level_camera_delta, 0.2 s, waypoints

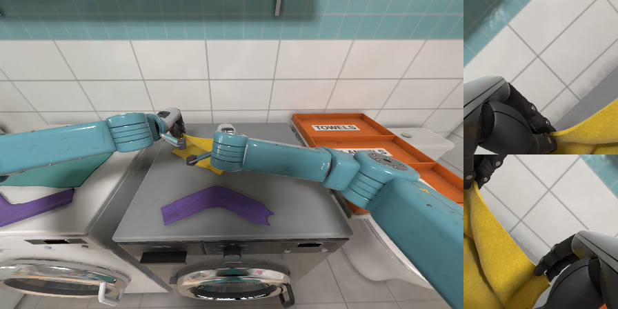R -20 319 413, 0 90 43, 0 -43 90, 47, tips 15 16 124, 21 77 125, 4 78 125. L -172 280 447, 3 87 50, -4 50 -87, 0, tips 15 -39 125, 22 -48 125, 3 -46 125. Base. Head 0 40. Camera 397, 0 65 76, 100 0 0

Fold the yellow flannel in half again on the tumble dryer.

R500493499500500500499t500499500i500499499m501500500 L500500500t504465482i496522489m503511494 B500500500 E501500
